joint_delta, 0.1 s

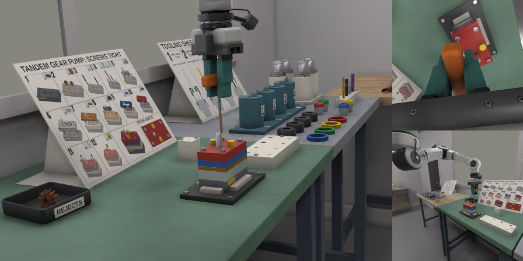R joints -9 110 113 106 -104 -64 -140, 659 -277 1029, 1 1 -100, -77 64 0, 21. Torso joints 477. Base. Camera 612 724 1169, 10 -97 -21, -99 -8 -6

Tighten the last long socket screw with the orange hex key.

R500500500500500500501479 B500500500
